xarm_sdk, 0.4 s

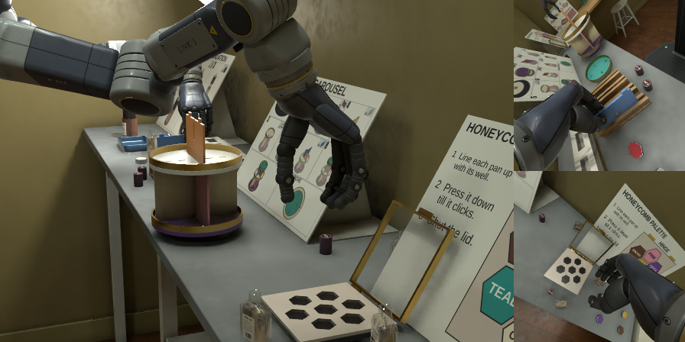R 550 -503 200, -17 -3 -98, 97 15 -18, 40, tips 15 19 124, 21 74 125, 4 74 126, -13 75 122, -28 77 110. L 509 375 89, 0 0 -100, -2 100 0, 0, tips 15 -38 124, 21 -53 126, 4 -52 124, -12 -50 121, -28 -50 110. Base. Camera 317 -1242 431, 21 94 -25, 98 -22 0
right.set_servo_cartesian([550.0, -502.6, 200.3, -169.9, 0.1, 98.9])
right.set_gripper_position(353)
right.move_thumb(14.9, 19.1, 124.3)
right.move_index(21.3, 74.1, 125.2)
right.move_middle(4.4, 73.9, 125.5)
right.move_ring(-12.5, 75.0, 121.8)
right.move_little(-27.9, 76.8, 109.7)
left.set_servo_cartesian([509.5, 375.1, 89.2, 179.8, 0.2, -178.9])
left.set_gripper_position(0)
left.move_thumb(15.1, -38.4, 124.4)
left.move_index(20.7, -53.5, 125.6)
left.move_middle(3.8, -52.3, 124.4)
left.move_ring(-12.3, -49.8, 121.2)
left.move_little(-28.0, -49.9, 109.7)
base.move(0.0, 0.0, 0.0)

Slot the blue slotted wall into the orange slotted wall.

right.set_servo_cartesian([549.9, -502.9, 200.2, -169.9, 0.1, 98.9])
right.set_gripper_position(348)
right.move_thumb(15.0, 19.2, 124.3)
right.move_index(21.4, 74.1, 125.2)
right.move_middle(4.5, 74.0, 125.5)
right.move_ring(-12.5, 75.1, 121.8)
right.move_little(-27.9, 76.9, 109.7)
left.set_servo_cartesian([509.8, 375.0, 116.8, 180.3, 0.1, -179.0])
left.move_thumb(16.2, -51.8, 120.1)
left.move_index(20.1, -44.0, 122.0)
left.move_middle(4.0, -50.2, 123.5)
left.move_ring(-11.7, -47.4, 120.0)
left.move_little(-27.9, -49.8, 109.7)
